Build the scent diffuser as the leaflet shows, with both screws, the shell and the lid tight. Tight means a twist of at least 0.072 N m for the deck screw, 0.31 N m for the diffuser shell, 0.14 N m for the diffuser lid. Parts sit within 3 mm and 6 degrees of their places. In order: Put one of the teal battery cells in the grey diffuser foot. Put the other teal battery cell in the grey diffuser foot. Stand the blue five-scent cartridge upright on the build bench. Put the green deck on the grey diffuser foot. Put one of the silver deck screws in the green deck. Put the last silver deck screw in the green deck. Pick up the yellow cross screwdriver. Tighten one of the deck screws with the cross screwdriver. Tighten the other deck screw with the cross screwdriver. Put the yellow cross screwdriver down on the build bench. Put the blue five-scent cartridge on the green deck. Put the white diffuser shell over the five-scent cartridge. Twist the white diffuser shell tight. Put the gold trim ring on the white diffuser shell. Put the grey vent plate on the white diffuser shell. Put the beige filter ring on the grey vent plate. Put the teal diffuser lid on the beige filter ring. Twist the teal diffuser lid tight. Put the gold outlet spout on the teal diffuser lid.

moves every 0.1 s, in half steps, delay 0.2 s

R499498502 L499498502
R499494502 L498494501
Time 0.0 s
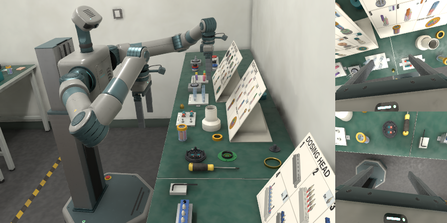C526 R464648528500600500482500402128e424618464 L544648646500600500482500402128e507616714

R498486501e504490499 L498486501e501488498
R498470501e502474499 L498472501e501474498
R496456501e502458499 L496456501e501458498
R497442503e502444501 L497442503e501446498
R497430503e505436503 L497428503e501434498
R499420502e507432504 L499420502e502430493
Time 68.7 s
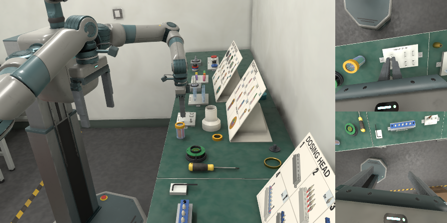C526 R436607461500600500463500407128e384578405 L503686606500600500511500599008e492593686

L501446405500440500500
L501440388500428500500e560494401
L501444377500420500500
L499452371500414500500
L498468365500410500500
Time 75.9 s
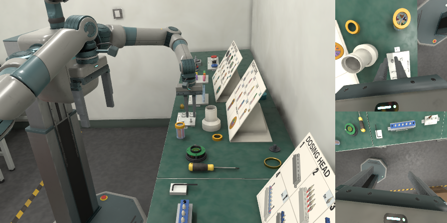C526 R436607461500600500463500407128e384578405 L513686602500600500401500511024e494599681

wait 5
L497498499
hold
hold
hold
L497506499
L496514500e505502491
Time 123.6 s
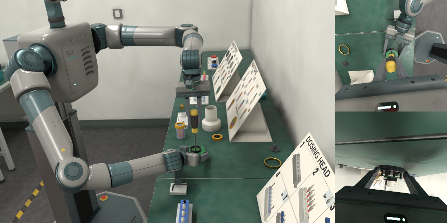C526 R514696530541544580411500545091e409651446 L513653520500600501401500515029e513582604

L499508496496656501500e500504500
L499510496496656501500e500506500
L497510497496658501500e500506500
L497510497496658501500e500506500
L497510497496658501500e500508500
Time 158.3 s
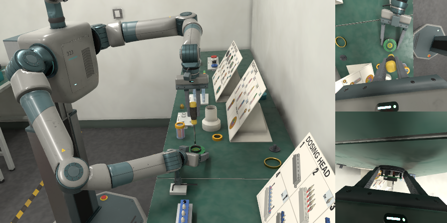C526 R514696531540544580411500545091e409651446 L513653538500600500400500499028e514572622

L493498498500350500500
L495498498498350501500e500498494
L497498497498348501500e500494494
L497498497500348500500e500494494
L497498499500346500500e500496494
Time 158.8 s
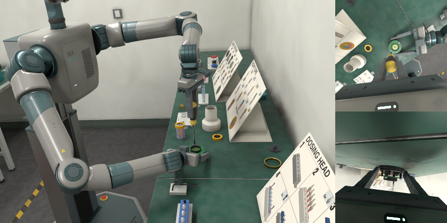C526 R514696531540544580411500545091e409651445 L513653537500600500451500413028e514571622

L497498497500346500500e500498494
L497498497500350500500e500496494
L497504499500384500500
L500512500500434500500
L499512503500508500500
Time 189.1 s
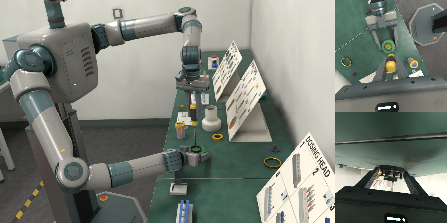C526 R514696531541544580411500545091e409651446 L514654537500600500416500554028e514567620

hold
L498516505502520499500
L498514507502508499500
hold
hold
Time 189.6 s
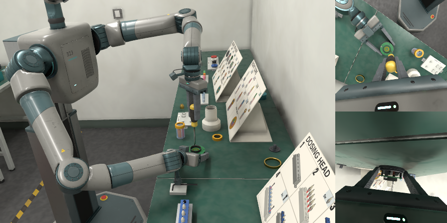C526 R514696531541544580411500545091e409651446 L514655537500600499446500584029e514568620

L498514505502534499500
L499514503502566499500
L499514503502592499500e501512491
L499514503502596499500e501510491
L499512503502572499500
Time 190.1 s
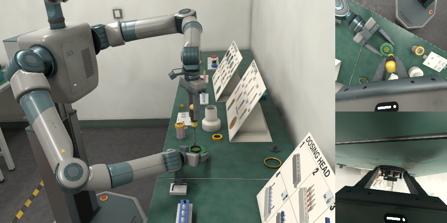C526 R514696531541544580411500545091e409651446 L514655537500600499458501591028e514569620

hold
L500512504504520499500
hold
hold
hold
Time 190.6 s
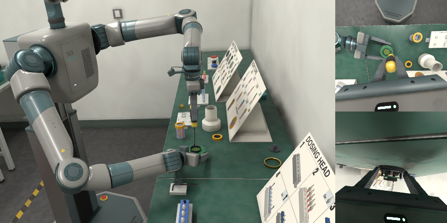C526 R514696531541544580411500545091e409651446 L514655536499600499500501600028e514569620

L500514504501534497500
L500514504501566497500
L499514503501590497500
L499514503501594497500e501510491
L500514504501572497500
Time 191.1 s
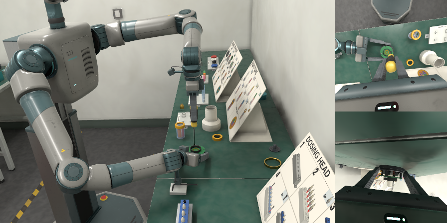C526 R514696531541544580411500545091e409651446 L514655536499600499515501599028e514569620

hold
L502514506501520497500
hold
hold
hold
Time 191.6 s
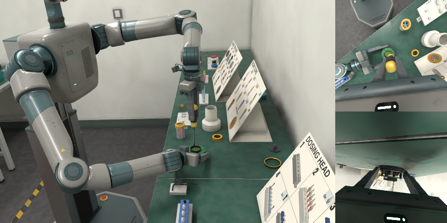C526 R514696531541544580411500545091e409651446 L513655536499600499555501584028e514570620

L500514504503534497500
L500514504503566497500
L500514504501590497500
L500514504501596497500e500508496
L500514506501572497500
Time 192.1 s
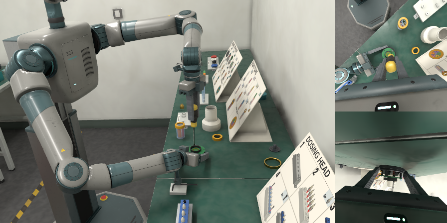C526 R514696531541544580411500545091e409651446 L513655536499600499566501575028e514570619

hold
hold
L502514506503508497500
hold
hold
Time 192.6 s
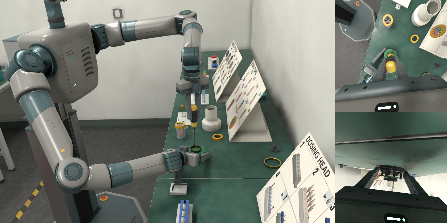C526 R514696531541544580411500545091e409651446 L513655535499600499591502541028e514570619

L500502506
L500492506503494497500
L501490508503454497500
L503490507503406497500
L503492507504370499500e499488496
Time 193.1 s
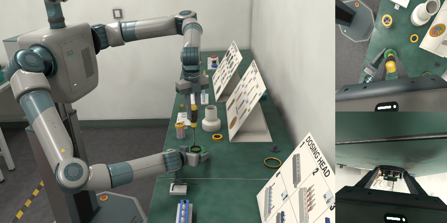C526 R514696531541544580411500545091e409651446 L513655535499600499592501540028e514570620

L503496507504352499500e499488492
L500498506502348499500e499490498
L500496504500348500500e499492498
L498498505500350500500e500494500
L498498505500350500500e500494500
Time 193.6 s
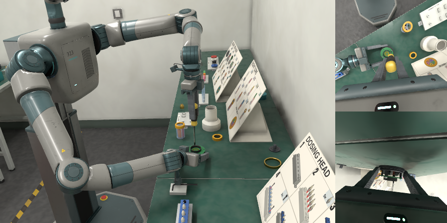C526 R514696531541544580411500545091e409651446 L514654537500600500534500594028e514568619

L498498505500350500500e499494498
L496500506500350500500e499494498
L496500506500350500500e499494498
L495500504500350500500e499492498
L495500504500350500500e499494496
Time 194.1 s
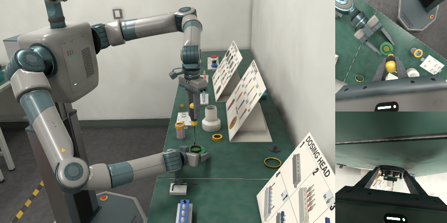C526 R514696531540544580411500545091e409651446 L514654537500600500436500577028e514566620

L494500502500350500500e499494496
L494500502500350500500e499494496
L496500501500350500500e500492494
L496504501500370500500e499496492
L497514499500414500500
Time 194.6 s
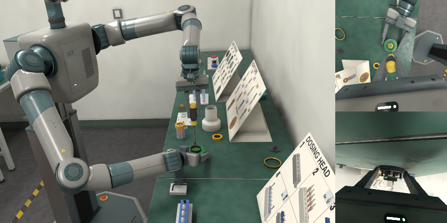C526 R514696531540544580411500545091e409651446 L513654538500600500401500484028e514564620

L497520499500472500500
L500520500500530500500
L503520501498574501500
L503518501498598501500e503520503
L503516501496608501500e502518506
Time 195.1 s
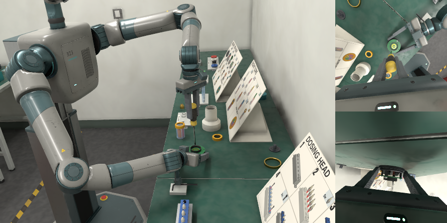C526 R514696531541544580411500545091e409651446 L513654538500600501421501438029e513563619

L501516502496612501500e502518506
L500516500496598500500e502518506
L500516500497566499500
hold
L498516501
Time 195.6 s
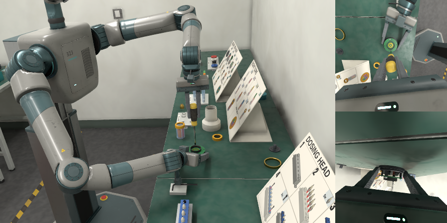C526 R514696531541544580411500545091e409651446 L513654538500600501400500502028e514564619

hold
hold
hold
L498516501498534501500
L500516500498566501500
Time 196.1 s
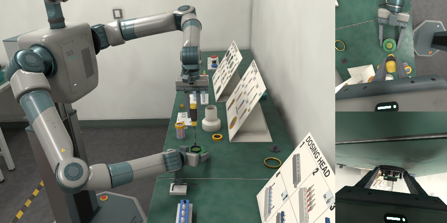C526 R514696531541544580411500545091e409651446 L514654538500600501401500517028e514565619

L500516500498592501500
L498516501496596501500e503518501
L497516499496574501500e502514499
Le502512499
hold
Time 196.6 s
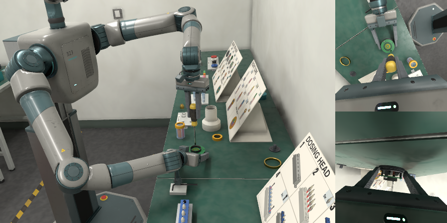C526 R514696531541544580411500545091e409651446 L514655538500600501415499553028e514566619

L497516499498510501500
hold
hold
L497514499498536501500
L499514498498568501500
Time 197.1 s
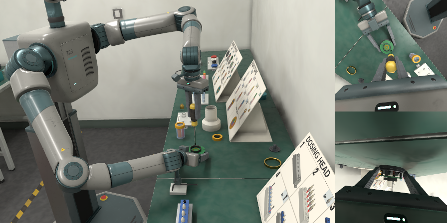C526 R514696531541544580411500545091e409651446 L514655538500600501426499567028e514566619

L499514498496592501500
L499516496496598501500
L497516499496576501500
hold
hold
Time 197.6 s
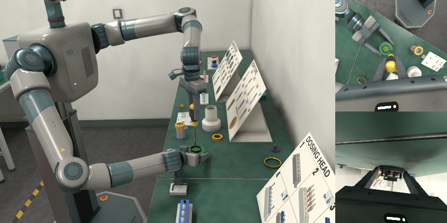C526 R514696531541544580411500545091e409651446 L514655537500600502457499590028e514567619

hold
hold
hold
L497514499498494501500e500504500
L497510499498484501500
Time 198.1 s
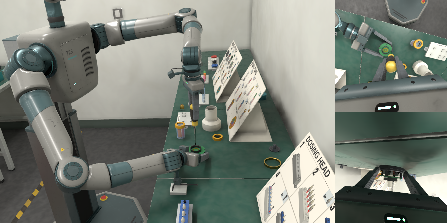C526 R514696531541544580411500546091e408651446 L514655537500600501474499596028e514568619

L496508501498484501500
L496502501
L497494503
L497480503
L497460503
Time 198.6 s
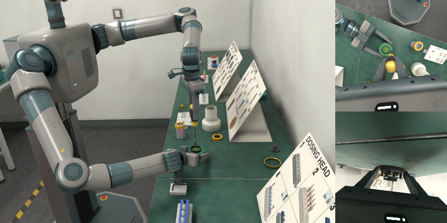C526 R514696531541544580411500545091e408651446 L514655537501600501466499594028e514567619

L496442501498508501500
L498444501500536500500
L497456499500570500500e497484499
L499476496500602500500e500496494
L498486494500618500500e500504494
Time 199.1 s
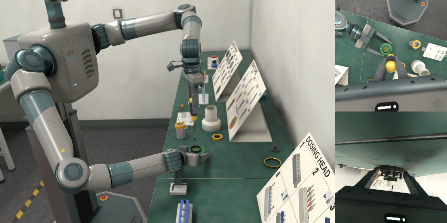C526 R514696530541544580411500545091e408651446 L514647537500600500476500597028e514563621

L497494497500602500500e502508493
L496498500500574500500
L496500501500542500500
hold
hold
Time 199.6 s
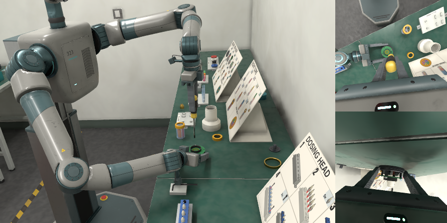C526 R514696530541544580411500545091e408651446 L514645537500600500540500592028e514563620

hold
hold
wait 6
R498500501498500501533
hold
hold
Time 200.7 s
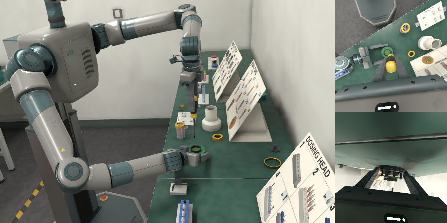C526 R514696531540544580411500545091e409651446 L514645537500600500545500589028e514563620

R499496503500500500500
R498494501 L498496501
R498488501
R496476501502500499500
R498458505506500498500
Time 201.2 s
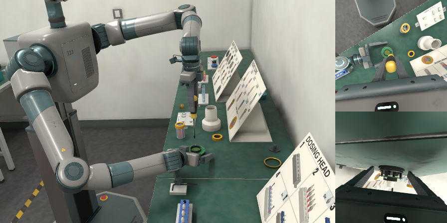C526 R514695531540544580411500545124e409650446 L514645537500600500545500589028e514563620

R497436508512500493500
R495414515520500490500
R495396519525500488500
R497384525528500485500
R496376527530500484500
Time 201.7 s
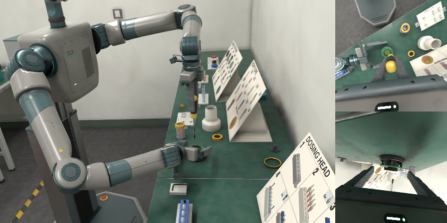C526 R514685532542537583411500545124e407650444 L514645537500600500545500589028e514563620

R497372529532500483500
R497374529531500486460
R497388525529500486460
R499412520522500489460
R499444513514500492485
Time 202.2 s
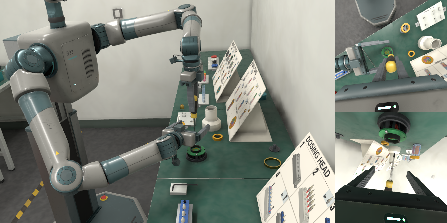C526 R513661537545515588411500545101e404652445 L514645537500600500545500589028e514563620

R498468507509500494500
hold
hold
hold
R499498503500500500480
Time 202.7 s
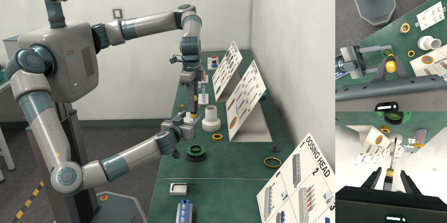C526 R514652539545506589411500545070e404654447 L514645537500600500545500589028e514563620

hold
hold
hold
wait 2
R498498501500500500460
R498498501500500500460
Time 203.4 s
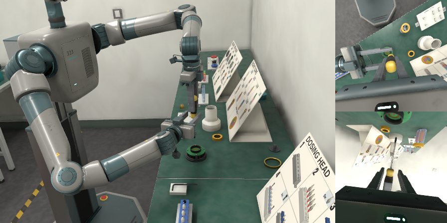C526 R514652539545506589411500545050e404654447 L514645537500600500545500589028e514563620

R496498501500500500467
hold
hold
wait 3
L503498501499500498523
hold
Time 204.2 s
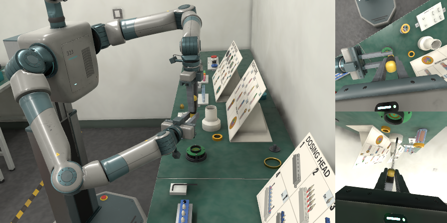C526 R514652539546506589411500546027e404654447 L513645537499600501545500589028e514563620

hold
L498498501
L496488501
L496468501
L496438500
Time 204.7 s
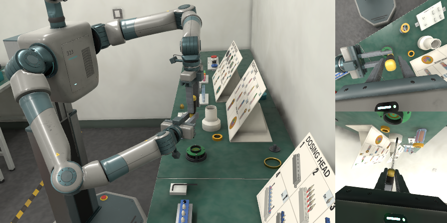C526 R513652539545506589411500545027e404654447 L514645537500600500545500589051e514563620

L493404498
L493392498e487442501
L494408500e489450500
R498500501498496501500 L498438505e493466503
R499502498494492502500 L500466515
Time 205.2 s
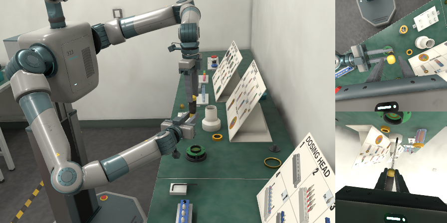C526 R513652539545506589411500545027e404654447 L513630536500600500545500589051e513557621

R502508493485480506500 L503488535
R501516487471462509500 L504496565
R501522476457442511500 L507510588
R499530464442426512500 L513534598
R498538451432416508500 L513564594e498540587
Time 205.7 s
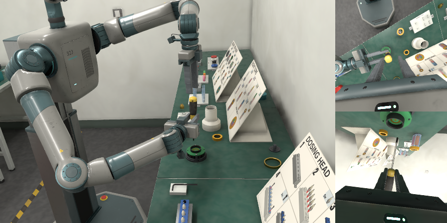C526 R514654538533515593406501533027e410650446 L514625542500600500545499589051e512552626

R501546442425410500500 L512596584e499554574
R502554435424408492500 L507618572500500500500e500566560
R504562429424406483500 L505632562e501576551
R507566424427406473500 L504630552e501574540
R512568422431406463500 L502610544
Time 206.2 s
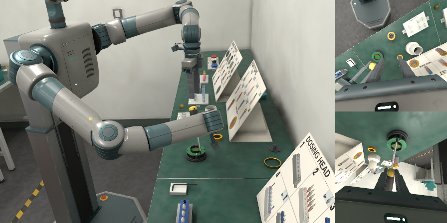C526 R515664528480557580403502475027e441625453 L517641559500600500545500589051e511560642

R518568422437406454500 L502580532
R525566421444406447500 L500548517
R531564425453406441500
R536562434462408436500 L498508501
R534556446471414438500
